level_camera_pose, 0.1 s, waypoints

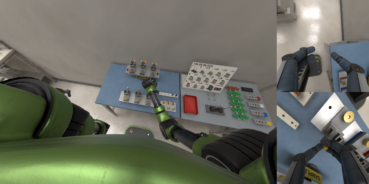R 122 831 412, -3 100 0, -78 -2 -63, 2, tips 0 -8 146, 12 9 147, -12 13 147. L -520 625 245, -21 97 16, 37 -7 93, 41, tips 0 30 145, 12 -29 146, -12 -29 147. Base. Camera 962, 0 90 44, 100 0 0
R531708353497600500422498437002t500500500i500500500m500500500 L370656311479597516537493593041t500500500i500500500m500500500 B500500500

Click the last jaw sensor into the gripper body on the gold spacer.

R531696352497600500422498437011t500495500i500506500m500506500 L370656311480597516538493592041
